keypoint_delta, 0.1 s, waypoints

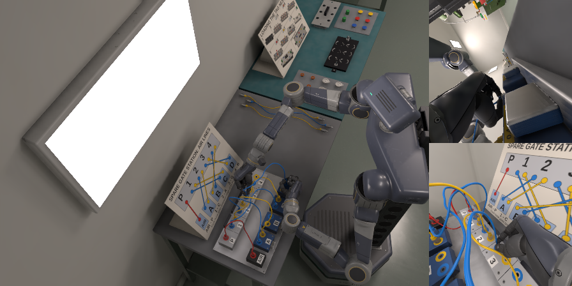R -27 1549 760, 10 81 -57, -99 3 -14, 0, tips 12 38 125, 17 51 125, 7 45 63, -11 43 56, -22 42 51. L 151 1557 826, -47 19 86, -87 7 -49, 0, tips 16 -36 106, 19 -55 108, 6 -45 63, -10 -43 56, -22 -42 50. Base. Camera 1633, -9 83 55, 99 11 0

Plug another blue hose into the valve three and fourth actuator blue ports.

R499503499504501503495502502t504518494i502486494m500500500r500500500l501500500 L497510498501503500501502500t504487493i503513492m500500500r500501501l500500500 B500500500
